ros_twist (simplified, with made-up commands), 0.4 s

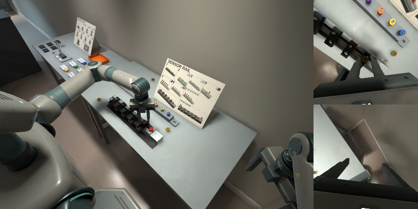R 525 -499 244, 0 0 -100, -65 -76 0, 128. L 526 87 81, 0 0 -100, 74 -67 0, 35. Base. Camera 174 -387 814, 48 51 -71, 71 -70 -1

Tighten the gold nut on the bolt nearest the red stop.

right_twist: {linear: {x: 0.000, y: 0.000, z: 0.000}, angular: {x: 0.00, y: 0.00, z: 0.00}}
right_gripper: {position: 0.128}
left_twist: {linear: {x: 0.002, y: 0.000, z: -0.001}, angular: {x: 0.00, y: 0.00, z: -1.77}}
left_gripper: {position: 0.018}
cmd_vel: {linear: {x: 0.000, y: 0.000}, angular: {z: 0.000}}
